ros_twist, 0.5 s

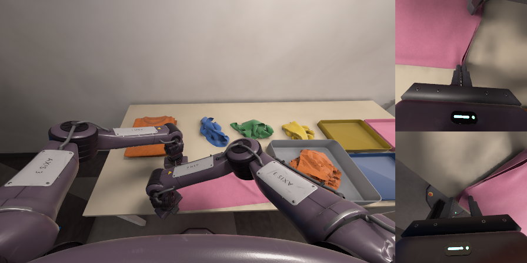R 281 116 13, 4 -3 -100, 77 -64 5, 34. L 433 102 42, -15 0 -99, -9 100 1, 2. Base. Head 0 50. Camera 132 1 758, 64 0 -77, 0 -100 0

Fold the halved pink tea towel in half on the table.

right_twist: {linear: {x: 0.004, y: -0.004, z: 0.000}, angular: {x: 0.01, y: -0.01, z: 0.00}}
right_gripper: {position: 0.017}
left_twist: {linear: {x: 0.000, y: 0.000, z: 0.000}, angular: {x: 0.00, y: 0.00, z: 0.00}}
left_gripper: {position: 0.000}
cmd_vel: {linear: {x: 0.000, y: 0.000}, angular: {z: 0.000}}
head: {pan: 0.00, tilt: 0.00}
